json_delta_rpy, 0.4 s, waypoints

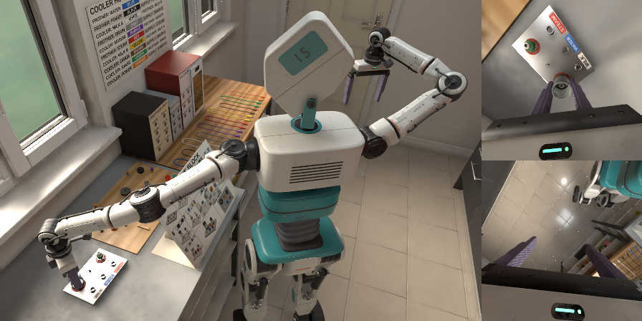R 330 -344 417, 0 0 -100, 0 100 0, 128. L -76 802 54, 0 0 -100, -90 -43 0, 41. Base. Camera -815 407 1156, 74 -16 -65, -19 -98 3

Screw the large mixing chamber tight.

{"right": {"position": {"x": 0.2, "y": -0.4, "z": -0.1}}, "left": {"position": {"x": 1.1, "y": -2.2, "z": -0.1}, "rotation": {"roll": -0.5, "pitch": -0.1, "yaw": -49.7}, "grip": 0.01}, "base": {"forward": 0.0, "left": -0.1, "turn_left": 0.0}}
